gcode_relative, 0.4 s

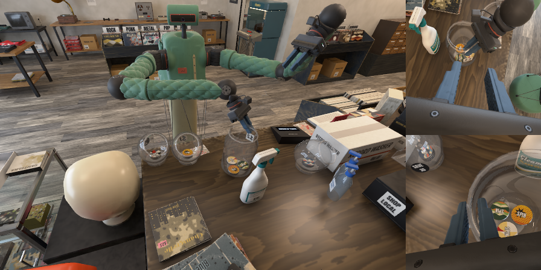R 926 107 210, 51 42 -75, 59 -80 -5, 14. L 893 247 471, 9 -66 -75, -100 -8 -5, 34. Camera 1498 -295 717, -74 23 -63, 29 96 1

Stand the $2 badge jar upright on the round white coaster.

T1 G91 G1 X0.5 Y0.0 Z0.1 A0.0 B0.0 C0.0 S34.4
T2 G91 G1 X0.0 Y0.1 Z0.0
